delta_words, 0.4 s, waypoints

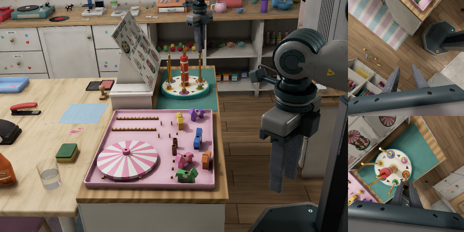R 98 600 1682, 0 100 0, 76 0 65, 17. L 192 475 551, 0 100 0, 71 0 71, 42. Base. Camera 1570, -3 50 86, 100 5 0

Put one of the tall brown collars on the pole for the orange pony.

R right 1 down 78 away 1 tipaway 0 close 17 L right 0 tipaway 0 B500500500
